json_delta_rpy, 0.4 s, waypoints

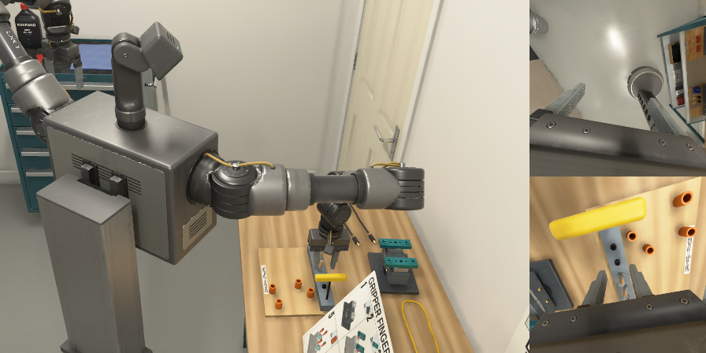R 392 -385 92, 0 0 -100, -56 83 0, 40. L 346 531 445, 0 0 -100, 0 -100 0, 110. Base. Camera -740 -729 1201, 74 37 -57, 48 -87 6

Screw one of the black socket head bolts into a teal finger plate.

{"right": {"position": {"x": 0.3, "y": -0.4, "z": -45.0}, "grip": 0.20}, "left": {"position": {"x": 0.1, "y": -0.6, "z": 0.2}}, "base": {"forward": 0.1, "left": 0.0, "turn_left": 0.0}}
